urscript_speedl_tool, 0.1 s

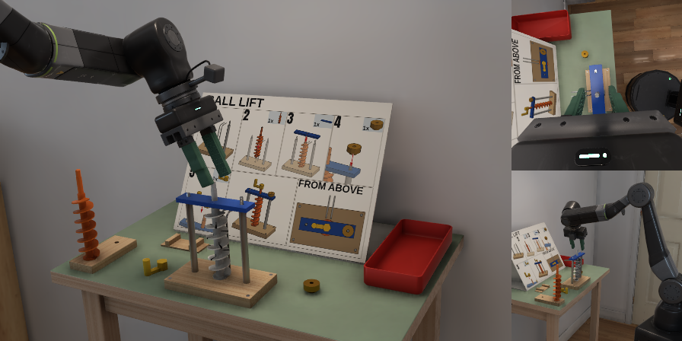R -84 327 1013, 36 91 -19, -48 1 -88, 44. Camera 531, -2 31 95, 100 5 0

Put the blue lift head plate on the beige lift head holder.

speedl(in_tool([-0.040, 0.001, 0.086, 0.00, 0.00, 0.00]), a=5)
rq_move(153)
